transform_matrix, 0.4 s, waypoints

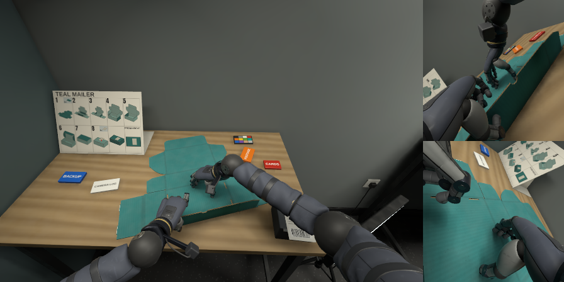R 598 46 878, 0 1 -100, 53 85 1, 72, tips 16 7 125, 21 95 125, 4 94 126, -12 95 122, -27 94 107. L 472 103 922, 38 -8 -92, -90 20 -39, 24, tips 17 -20 106, 17 -73 107, 6 -44 74, -10 -40 66, -22 -39 60. Base. Camera 134 3 1522, 77 2 -64, 3 -100 0
right matrix: -0.848 0.530 0.003 0.598 0.530 0.848 0.013 0.046 0.004 0.013 -1.000 0.878; gripper: 0.072; thumb: 0.016 0.007 0.125; index: 0.021 0.095 0.125; middle: 0.004 0.094 0.126; ring: -0.012 0.095 0.122; little: -0.027 0.094 0.107
left matrix: -0.217 -0.898 0.382 0.472 -0.976 0.200 -0.084 0.103 -0.001 -0.391 -0.920 0.922; gripper: 0.024; thumb: 0.017 -0.020 0.106; index: 0.017 -0.073 0.107; middle: 0.006 -0.044 0.074; ring: -0.010 -0.040 0.066; little: -0.022 -0.039 0.060
base: 0.000 0.000 0.000

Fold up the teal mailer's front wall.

right matrix: -0.840 0.542 0.007 0.602 0.542 0.840 0.010 0.046 -0.001 0.012 -1.000 0.872; gripper: 0.077; thumb: 0.014 0.003 0.125; middle: 0.004 0.095 0.125; little: -0.028 0.096 0.107
left matrix: -0.214 -0.899 0.383 0.473 -0.977 0.198 -0.081 0.103 -0.003 -0.391 -0.920 0.921; gripper: 0.023; index: 0.016 -0.073 0.108; middle: 0.006 -0.044 0.075; little: -0.021 -0.039 0.060
